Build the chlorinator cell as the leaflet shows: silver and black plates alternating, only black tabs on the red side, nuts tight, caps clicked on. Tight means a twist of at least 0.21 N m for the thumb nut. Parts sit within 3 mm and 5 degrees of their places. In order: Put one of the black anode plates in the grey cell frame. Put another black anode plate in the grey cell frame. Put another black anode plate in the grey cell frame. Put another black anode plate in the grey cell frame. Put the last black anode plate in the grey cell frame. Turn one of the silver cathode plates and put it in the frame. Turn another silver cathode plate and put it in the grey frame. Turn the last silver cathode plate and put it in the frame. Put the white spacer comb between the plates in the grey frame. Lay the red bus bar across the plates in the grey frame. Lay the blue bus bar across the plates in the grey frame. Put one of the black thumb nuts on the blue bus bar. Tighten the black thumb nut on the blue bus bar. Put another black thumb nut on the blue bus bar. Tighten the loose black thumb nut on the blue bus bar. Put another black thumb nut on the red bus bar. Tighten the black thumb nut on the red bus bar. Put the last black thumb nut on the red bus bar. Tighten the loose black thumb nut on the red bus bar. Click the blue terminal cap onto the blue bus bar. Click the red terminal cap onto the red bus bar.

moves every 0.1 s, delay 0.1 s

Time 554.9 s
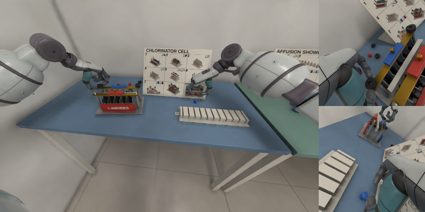C540 R556586381501600500402500517019t525531633i525586635m509554593e620547277 L414573381500600500455500411016t522467633i528417635m509444587e336562276

Lt502488497i500512497
Lt500489497i501511497
Lt499489497i502509497
Lt499489497i503509497
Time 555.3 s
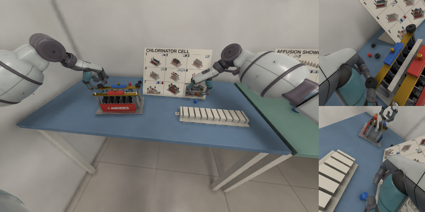C540 R556586381501600500402501517019t525531633i525586635m509554593e620547277 L414573381500600500455500411011t522465633i526423634m509444587e336562276

Lt499488496i504509496
Lt497488496i504510496
Lt497487496i504511496
Lt497487497i503511496
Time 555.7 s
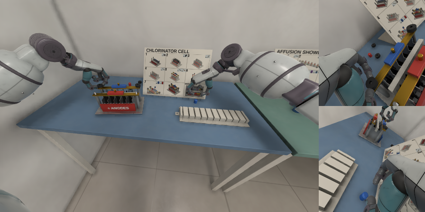C540 R556586380501600500402501517019t525531633i525586635m509554593e621547277 L414573381500600500456500410009t518463633i531423635m509444587e336562276

Lt498487497i502512496
Lt499487497
Lt495499500i504502500
Lt495502500i504499500
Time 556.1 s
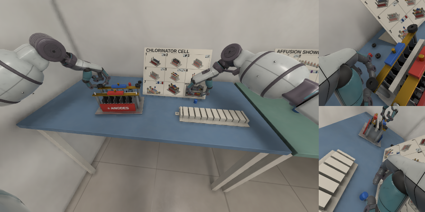C540 R556586380501600500402501517019t525531633i525586635m509554593e620547277 L414573382500600500456500410003t512459633i538426635m509444587e336562276

Lt495504500i504498500
Lt500505500i501496500
Lt507505500i494494500
Lt513505500i488493500
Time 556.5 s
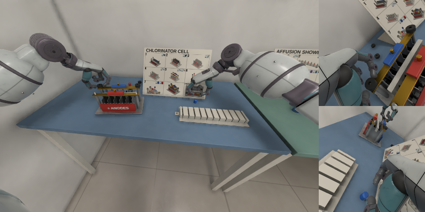C540 R556586381501600500402500517019t525531633i525586635m509554593e620547277 L414573381500600500455500411009t508463633i542423635m509444587e336562276

Lt514504500i486495500
Lt511501499i491500499
Lt506495498i496506498
Lt503489497i500511497
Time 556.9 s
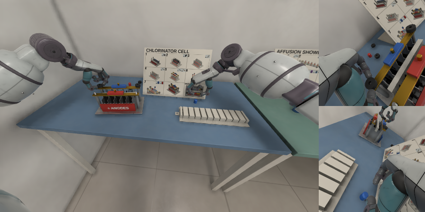C540 R556586381501600500402500517019t525531633i525586635m509554593e620547277 L414573381500600500455500411016t524467633i527418635m509444587e336562276

Lt501488497i501512497
Lt499489497i502510497
Lt498489497
Lt497488496i503510496
Lt496488496i504510496
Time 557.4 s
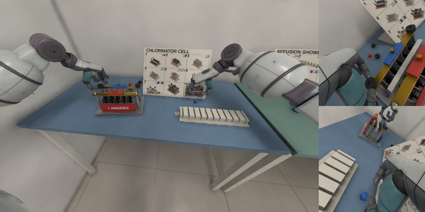C540 R556586381501600500402500517019t525531633i525586635m509554593e620547277 L414573381500600500455500411012t523465633i527422635m509444587e336562276

Lt496487496i505511496
Lt495486496i505512496
Lt495485496i503512496
Li501512496
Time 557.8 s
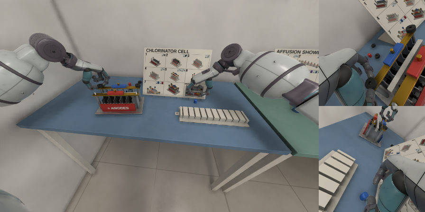C540 R556586381501600500402500517019t525531633i525586635m509554593e620547277 L414573381500600500456500410010t520464634i534423635m509444587e336562276

Lt497485496
Lt498490497i499507497
Lt494496499i501501499
Lt494501499i503497500
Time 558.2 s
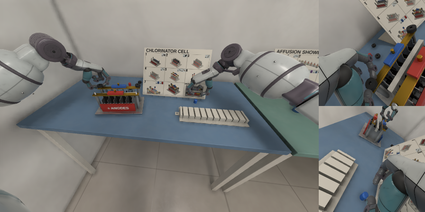C540 R556586381501600500402500517019t525531633i525586635m509554593e620547277 L414573381500600500456500410005t513461634i540426635m509444587e336562276

Lt497504500i501496500
Lt504506500i496494500
Lt512506500i489493500
Lt515505500i486494500
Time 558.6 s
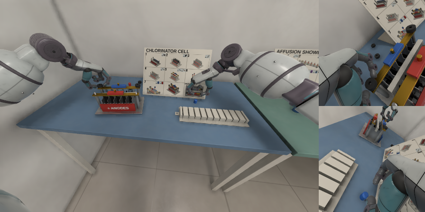C540 R556586381501600500402500517019t525531633i525586635m509554593e620547277 L414573381500600500455500411010t509463633i541422635m509444587e336562276

Lt498499500i501501500
Lt501501500i499499500m500501503
Lt504502500i495498500m500501505
Lt509503500m500501505
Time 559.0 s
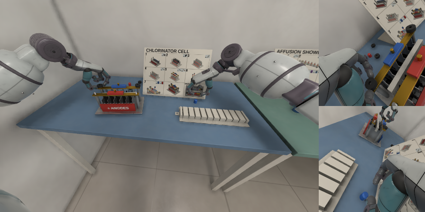C540 R556586381501600500402500517019t525531633i525586635m509554593e620547277 L414573381500600500455500411014t516466633i534419635m509445588e336562276

Lt505503500i495497500
Li498497500
Lt500502500
L500501500
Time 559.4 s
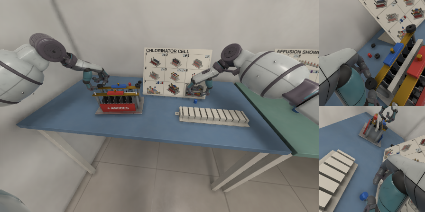C540 R556586380501600500402500517019t525531633i525586635m509554593e620547277 L414573381500600500455500411020t524470633i526414635m509446593e336562276

hold
L500502500
hold
hold
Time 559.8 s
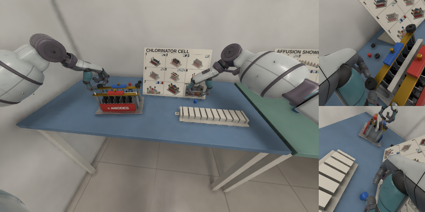C540 R556586381501600500402500517019t525531633i525586635m509554593e620547277 L414573381500600500455500411021t524471633i525413635m509446593e336562276

L500501500
hold
hold
hold
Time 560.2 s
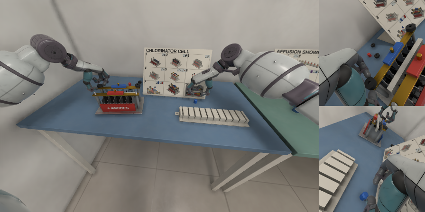C540 R556586381501600500402500517019t525531633i525586635m509554593e620547277 L414574381500600500455500411021t524471633i525413635m509446593e336562276

L500501499
hold
L500501500
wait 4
L500499500
L500498500
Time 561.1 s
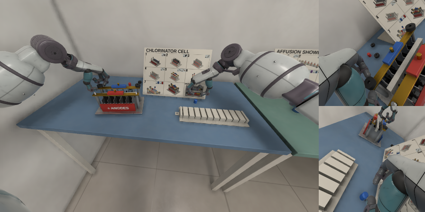C540 R556586381501600500402500517019t525531633i525586635m509554593e620547277 L414574381500600500455500411021t524471633i525413635m509446593e336563276

L500497500
hold
L500498500
hold
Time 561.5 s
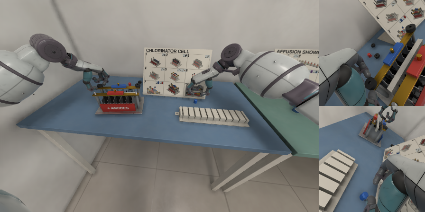C540 R556586381501600500402500517019t525531633i525586635m509554593e620547277 L414573381500600500455500411021t524471633i525413635m509446593e336562276

hold
hold
Lt500496500i500503500
Lt500495500i501505500
hold
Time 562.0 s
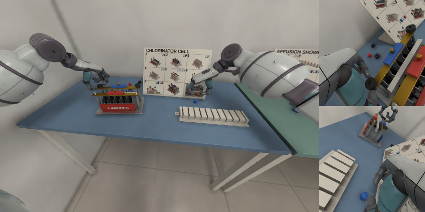C540 R556586381501600500402500517019t525531633i525586635m509554593e620547277 L414573381500600500455500411021t524470633i525413635m509446593e336562276

Lt500501500i501505500
Lt500503500i500505500
Li500505500
Li500505500
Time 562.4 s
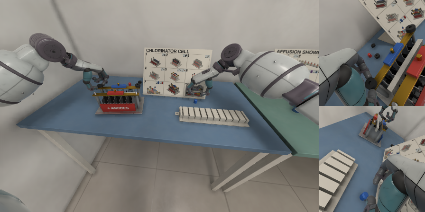C540 R556586381501600500402500517019t525531633i525586635m509554593e620547277 L414573381500600500455500411016t524469634i526420635m509446593e336562276

Lt500498499i500501499
Lt501494498i501503498m500500497
Lt501491498i501506497m500501496
Lt501494498i501505497
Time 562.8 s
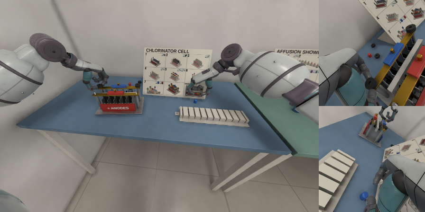C540 R556586380501600500402500517019t525531633i525586635m509554593e620547277 L414573381500600500455500411013t524467633i526422635m509445591e336562276

Lt500493498i501507497m500500496
Lm500500496
Lt500493498i501508498m500500496
Lm500500496
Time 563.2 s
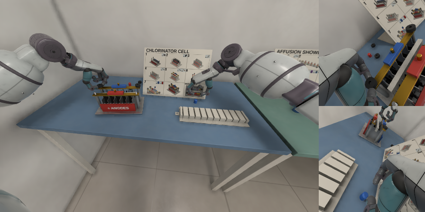C540 R556586381501600500402500517019t525531633i525586635m509554593e620547277 L414573381500600500455500411011t524465633i526422635m509446586e336562276

Li502509497m500500496
Lt501493497m500500496
hold
L500500500m500499497
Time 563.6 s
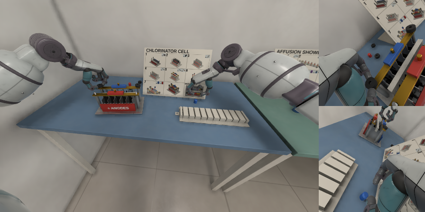C540 R556586381501600500402500517019t525531633i525586635m509554593e620547277 L414573381500600500455500411011t524465633i527422636m509446581e336562276

hold
hold
hold
hold
hold
L500500500
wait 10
L500500500500504500500
L500500500500510500500
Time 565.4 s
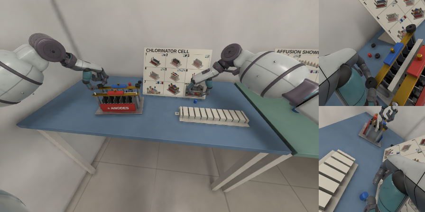C540 R556586381501600500402500517019t525531633i525586635m509554593e620547277 L414573381500600500455500411011t525465633i527422636m509445579e336562276

L500500500500514500500
L500500500500516500500
L500500500500517500500
L500500499500517500500
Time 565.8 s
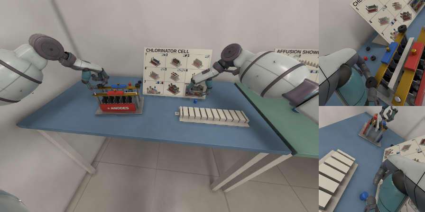C540 R556586380501600500402500517019t525531633i525586635m509554593e620547277 L414573381500600500441500419011t526465633i527422636m509445579e336562276

L500500499500494500500
hold
hold
hold
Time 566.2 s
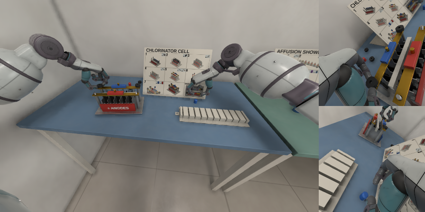C540 R556586380501600500402500517019t525531633i525586635m509554593e620547277 L414573382500600500440500420011t525465633i527422636m509445579e336562276

hold
L500500500t500497499i501505498
Lt499500500i500501500
Lt500501500i500499500
hold
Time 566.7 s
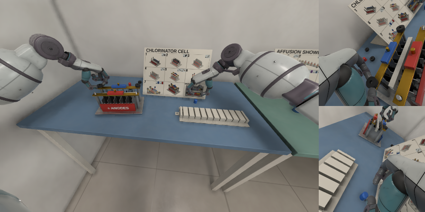C540 R556586381501600500402500517019t525531633i525586635m509554593e620547277 L414573382500600500440500420012t525465633i527421636m509445579e336561276

Lt500501499i500499499
Lt500502500
Lt500504501i500497500
Lt500504500i500497500
Lt500501499m500500501
Lt499498500i499498500m500501507
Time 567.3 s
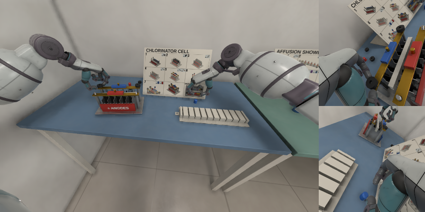C540 R556586381501600500402500517019t525531633i525586635m509554593e620547277 L414573382500600500440500420019t525470633i526417636m509445579e336561276

Lm500502509
Lm500501509
Lm500499507
Lm500499505
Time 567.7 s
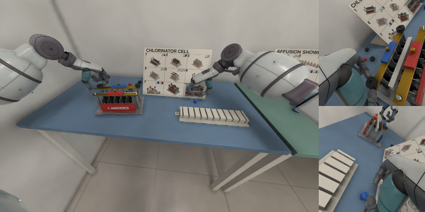C540 R556586381501600500402500517019t525531633i525586635m509554593e620547277 L414573382500600500440500420016t524468634i526416636m509447589e336561276

hold
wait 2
L500500500500499500500
hold
L500500499500499500500
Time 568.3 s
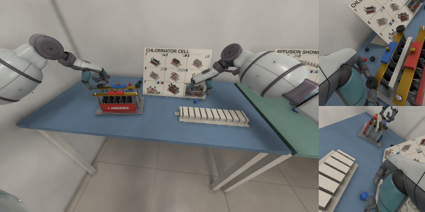C540 R556586381501600500402500517019t525531633i525586635m509554593e620547277 L414573382500600500441500420017t524468634i526416636m509446592e336561276

L500500499500499500500
L501500499
hold
hold
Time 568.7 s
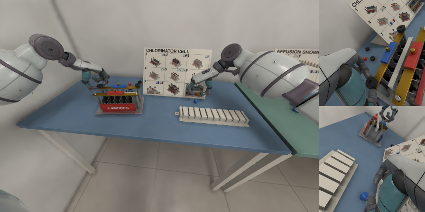C540 R556586381501600500402500517019t525531633i525586635m509554593e620547277 L414573381500600500442500419017t524468634i526416636m509446592e336562276

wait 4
Lt500497500i501504500
Lt500495500i501505500
Li501505500
Lt500502500i500502500
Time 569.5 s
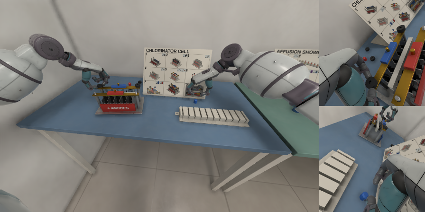C540 R556586381501600500402500517019t525531633i525586635m509554593e620547277 L414573381500600500442500419013t524465634i526419636m509446592e336562276

Lt500499498i500503498
Lt500496497i500506497m500500496
Lt501492497i501508496
Lm500500496
Lt501492498i502508497m500500496
Li501508497m500500496
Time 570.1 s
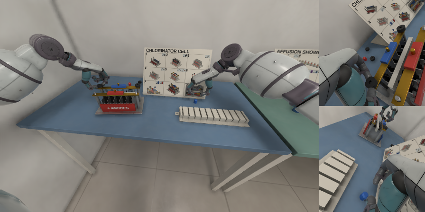C540 R556586380501600500402500517019t525531633i525586635m509554593e620547277 L414573381500600500442500419011t524465633i526421635m509446588e336562276

Lm500500496
Lm500500496
hold
Lm500500496
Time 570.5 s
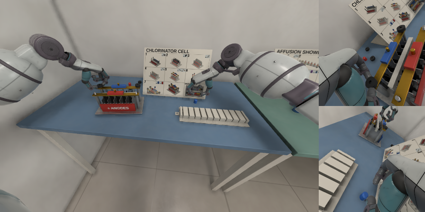C540 R556586380501600500402500517019t525531633i525586635m509554593e620547277 L414573381500600500442500419011t524464633i526421635m509446583e336562276

hold
hold
Lm500498498
hold
hold
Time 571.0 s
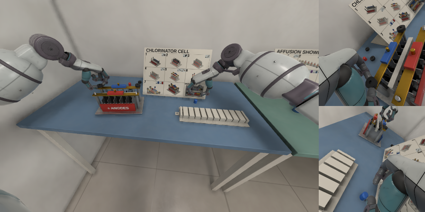C540 R556586380501600500402500517019t525531633i525586635m509554593e620547277 L414573381500600500442500419011t524464633i526421635m509445579e336562276

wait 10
L500500499500502500500
L500500499500507500500
L500500500500510500500
L500500500500511500500
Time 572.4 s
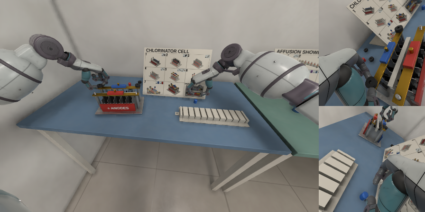C540 R556586380501600500402500517019t525531633i525586635m509554593e620547277 L414573381500600500437500422012t525464633i526421635m509444578e336562276

L500500500500512500500
L499500500500512500500
L500500499500512500500
L500500500500512500500
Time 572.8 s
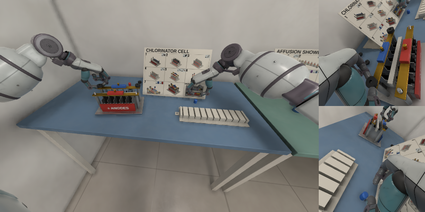C540 R556586380501600500402501517019t525531633i525586635m509554593e620547277 L414573382500600501426500433012t527464633i526420635m509444578e336560277

L500500500500512500500
L500500499500496500500
hold
Lt500495498
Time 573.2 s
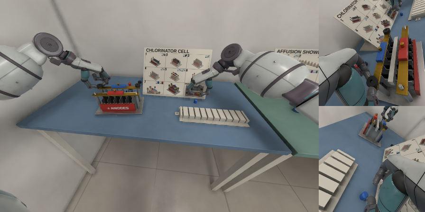C540 R556587380501600500402500517019t525531633i525586635m509554593e620547277 L414573382500600501423500436010t524463633i526421635m509444578e336558278

hold
hold
L500500500t501497499i501504498
Lt500499500i500501500
Lt500501500i500499500
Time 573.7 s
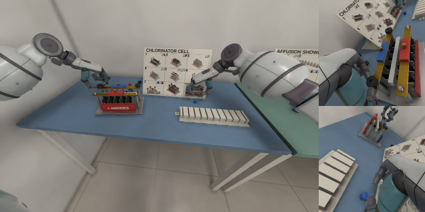C540 R556586380501600500402500517019t525531633i525586635m509554593e620547277 L414573382500600501424500435011t524463633i526421635m509444578e336558278

L500500499i500499500
Lt500501500i500499500
Lt500502500i500499500
Lt500504501i499498500
Lt501503500
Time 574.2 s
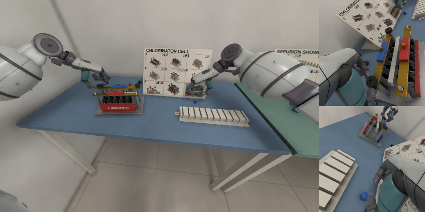C540 R556586380501600500402500517019t525531633i525586635m509554593e620547277 L414573382500600501424500435013t523465633i526419635m509444578e336559278

Lt500501500
Li500499500m500501506
Lt500499500m500503509
Lt501500500m500501510
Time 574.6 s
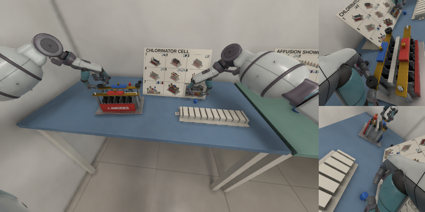C540 R556586381501600500402500517019t525531633i525586635m509554593e620547277 L414573382500600501424500435017t523467633i525417635m509444579e336559278

Lm500500507
Lm500500506
Lm500500504
hold
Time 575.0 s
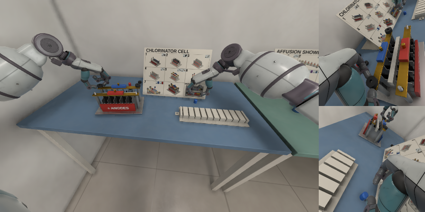C540 R556586381501600500402500517019t525531633i525586635m509554593e620547277 L414573382500600501424500435016t524467633i526416635m509446590e336559278

hold
hold
L500500499500499500500
L500500499500498500500
L501500499
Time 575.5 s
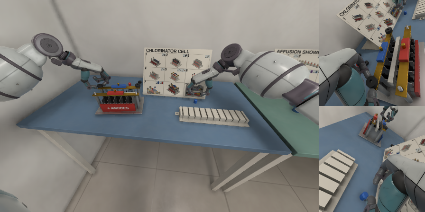C540 R556586381501600500402500517019t525531633i525586635m509554593e620547277 L414573382500600501424500435016t524467633i526416635m509446593e336559278

hold
L500500499
L500500499
hold
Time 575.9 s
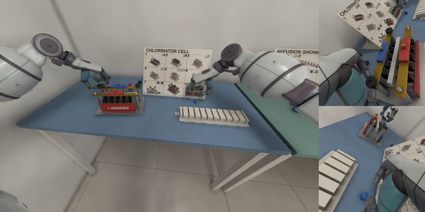C540 R556586381501600500402500517019t525531633i525586635m509554593e620547277 L414573381500600501425500434016t524467633i526416635m509446593e336559278

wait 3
Lt500497501i501504500
Lt500495501i501505500
Lt500496500i501505500
Lt500502499i500501499
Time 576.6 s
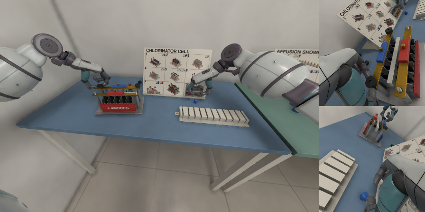C540 R556586380501600500402500517019t525531633i525586635m509554593e620547277 L414573381500600501425500434012t524465634i526418636m509446593e336560278

Lt501495497i501507496m500500498
Lt501488495i502513494m500501496
Lt501483493i503518491
Li503517492m500500496
Lt501484494i503518492m500500496
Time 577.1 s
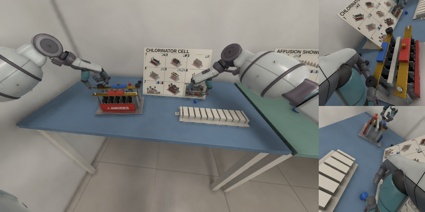C540 R556586380501600500402500517019t525531633i525586635m509554593e620547277 L414573381500600501425500434010t524463632i526420635m509446589e336560277

L501499499m500500496
Lm500500496
L500500500t502485493m500500496
L500500500500500500500
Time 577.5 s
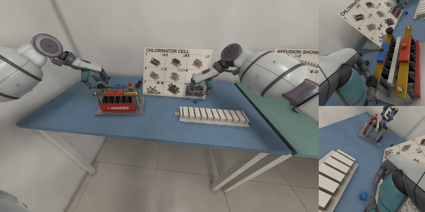C540 R556586380501600500402500517019t525531633i525586635m509554593e620547277 L414573382500600501425501434009t524462633i526420635m509446584e336560278

Lm500500497
hold
Lm500499498
hold
